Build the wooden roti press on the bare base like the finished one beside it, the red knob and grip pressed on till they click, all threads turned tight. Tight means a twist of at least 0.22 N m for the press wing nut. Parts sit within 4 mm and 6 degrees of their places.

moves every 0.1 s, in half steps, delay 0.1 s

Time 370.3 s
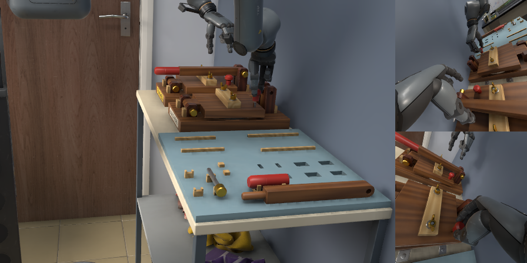C520 R544582569498600499527501596018t516528623i525562625m506564624r486543556e515474483 L524567646515598486428520566056t517503624i528405625m506456575r487459566e418504652

hold
hold
hold
R500504500503500504500
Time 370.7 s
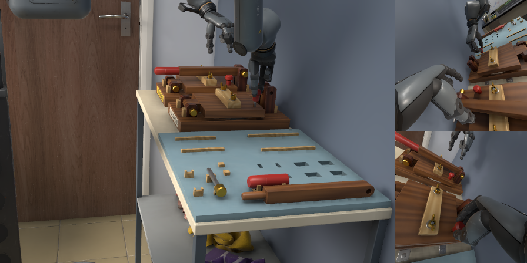C520 R544582569498600499527501596018t516528623i525562625m506564624r486543556e515474483 L524567646515598486428520566056t517503624i528405625m506456575r487459566e418504652

R502508498505500505500t505532487
R502510498
R500508500500500502500
R498508502
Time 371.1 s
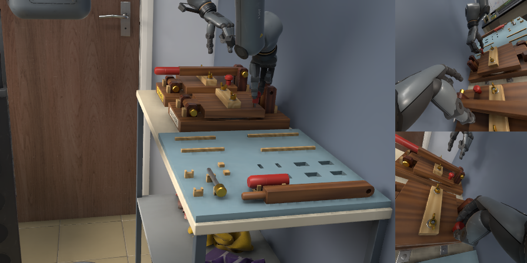C520 R544584569495600502527500596018t517528623i525562625m506564624r486543556e516476483 L524567646515598486428520566056t517503624i528405625m506456575r487459566e418504652

R498510500
R500512498
R502510500
R500508500
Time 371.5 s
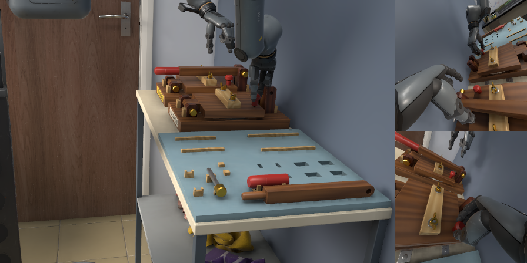C520 R544586569495600501527500596018t517528623i525562625m506564624r486543556e516477483 L524567646515598486428520566056t517503624i528405625m506456575r487459566e418504652

R500508500
hold
R500504498
hold
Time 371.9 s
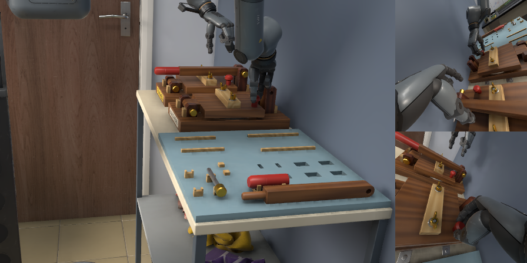C520 R544587569495600501527500596018t517528623i525562625m506564624r486543556e516479484 L524566646515598486428520566056t517503624i528405625m506456575r487459566e418504652

hold
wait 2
R502508498t506536485i498480492m500483492
R502512498t507540480i498477490m500480490
R502514498t507541480
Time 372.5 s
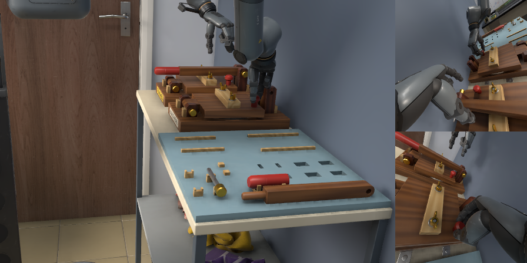C520 R543587569495600502527500596018t517528623i525562625m506564624r486543556e516479483 L524566646515598486428520566056t517503624i528405625m506456575r487459566e418504652

R502518498
hold
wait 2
R504522497
R503526495
